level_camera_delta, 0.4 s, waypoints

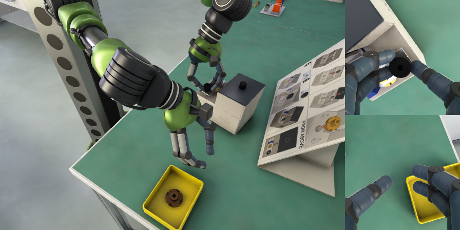R 68 391 238, 43 80 -42, -68 -3 -73, 24, tips 0 -21 145, 12 20 146, -12 20 146. L 107 407 494, 15 98 -14, -99 13 -10, 18, tips 0 17 144, 12 -18 147, -12 -18 147. Base. Camera 522, 0 74 67, 100 0 0

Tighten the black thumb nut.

R500500500t500500500m500499500 L501499502517609486485t500495499i500507498m500506498 B500500500
